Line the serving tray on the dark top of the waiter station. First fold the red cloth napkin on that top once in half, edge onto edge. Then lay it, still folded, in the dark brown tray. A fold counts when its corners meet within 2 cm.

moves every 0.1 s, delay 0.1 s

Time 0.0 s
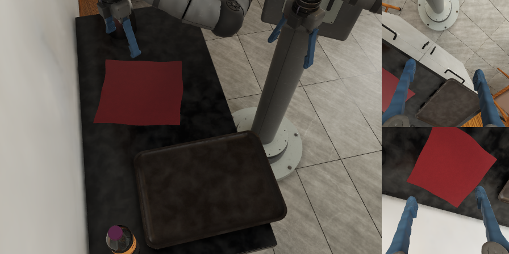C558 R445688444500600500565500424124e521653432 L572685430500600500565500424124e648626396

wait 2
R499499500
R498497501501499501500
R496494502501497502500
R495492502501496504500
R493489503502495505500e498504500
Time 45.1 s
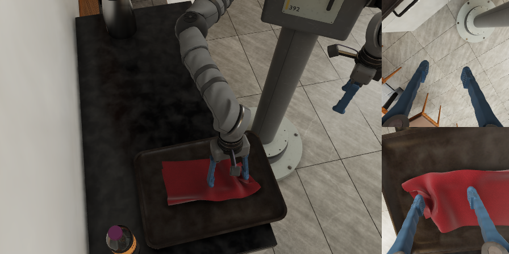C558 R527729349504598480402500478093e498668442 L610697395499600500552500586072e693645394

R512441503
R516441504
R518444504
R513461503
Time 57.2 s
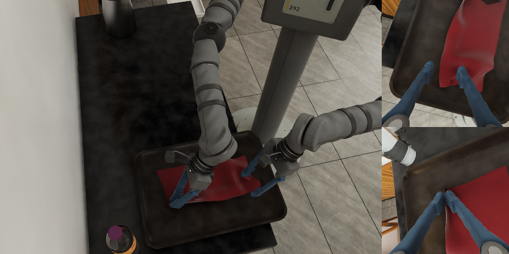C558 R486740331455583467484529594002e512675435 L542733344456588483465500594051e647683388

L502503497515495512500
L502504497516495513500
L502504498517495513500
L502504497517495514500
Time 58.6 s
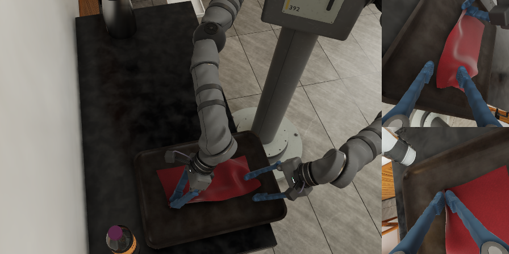C558 R486740331455583467484529594002e512675435 L543736342431572509462453580051e652695391

hold
L498502500
hold
hold
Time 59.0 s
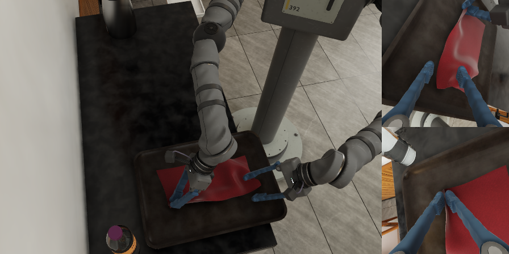C558 R486740331455583467484529594002e512675435 L543736342431572509462453580051e651695391

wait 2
L499501500
L498502500
hold
L498502500
hold
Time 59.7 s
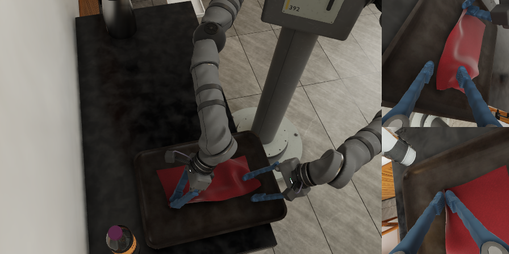C558 R486740331455583467484529594002e512675435 L542737342431572509462453580051e650695391

hold
L499502500500500500494
L499502501500500500487
L499503502
L499503502501500500481
L499504503501500500500
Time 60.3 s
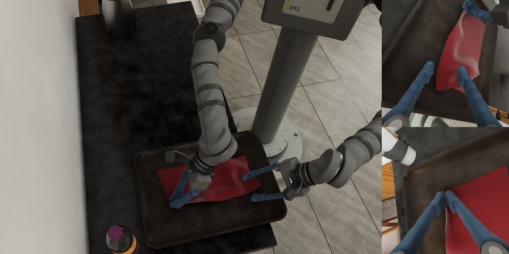C558 R486740331455583467484529594002e512675435 L542737343431572508461454580039e650696391

L499503503501500500486
L499502503500500500500
L499502503500500500494
L499502504
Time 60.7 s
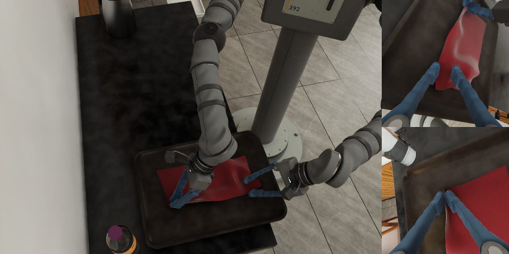C558 R486740331455583467484529594002e512675435 L542738344431572509461453580019e651696392

L499503504500500500493
L499503504
L498503504500500500496
L498503504
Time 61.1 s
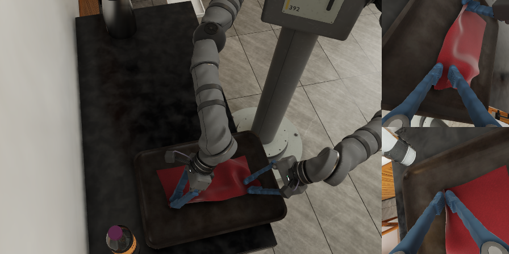C558 R486740331455583467484529594002e512675435 L541739345431572509461453580006e651697392

L498503504500500500494
L499503503
L499503503
L499503503
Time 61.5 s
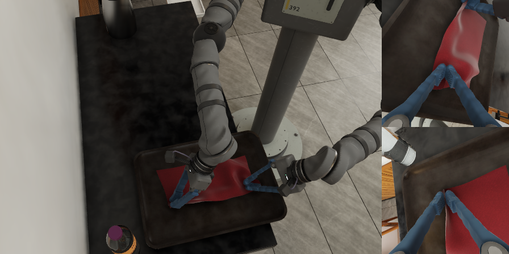C558 R486740331455583467484529594002e512675435 L541740347431572509461453580000e651698392

L499503503
hold
hold
hold
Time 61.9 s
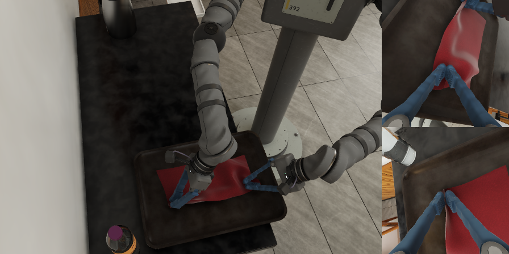C558 R486740331455583467484529594002e512675435 L540740347431572509462453580000e652698392

hold
R500503500499499497500 L500492499500492497510
R500502500498498495500 L500482498500483493519
R499502501497497492500 L500478496500472488500
R500502500496496490500 L501481496500465485534
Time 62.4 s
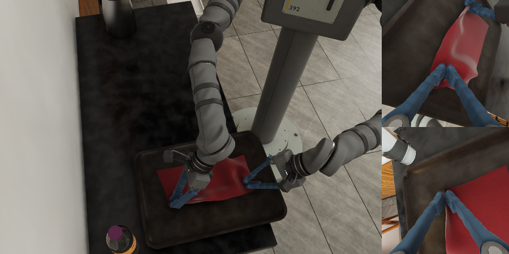C558 R486740331459584465483531594002e508675437 L541736347435576498446456572019e654695391

R500502500496495488500 L501487494499460483500
R500502500495495488500 L501490494499457482516
R499502500495495487500 L500494493499456482500
R499502500495495487500 L501498493499456482507e446454503
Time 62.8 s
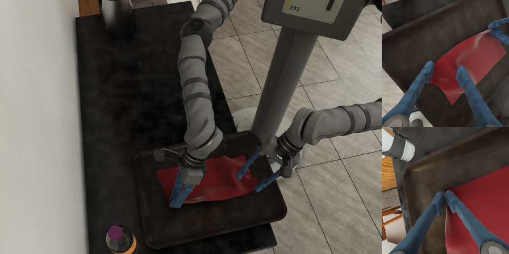C558 R486740331472587459483538591002e500676441 L541732345460587472412471537051e646685389

R500503500495495488500 L501502493499456481500e435448510
R500503500496496489500 L502505493498457481500e425449520
R500503500496496490500 L502510494498460482500e421467531
R500503500497497492500 L502514495498465485500
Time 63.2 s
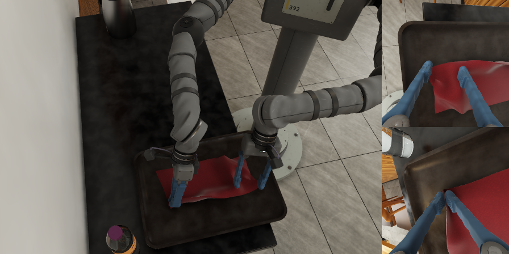C558 R485740331487587453484545588002e495678445 L541735342501591459401494484057e623670394

R500504500498498495500 L501511498499477490500
hold
hold
L500502500
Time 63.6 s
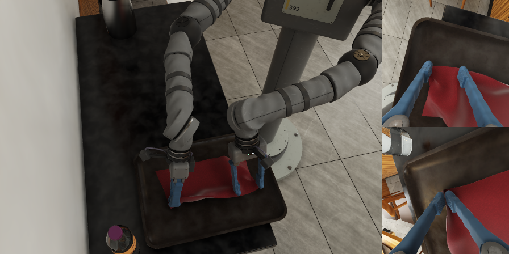C558 R485740331490587452485547587002e494679446 L542737342513591460405500470057e609669402

hold
hold
L499503499
L496507497
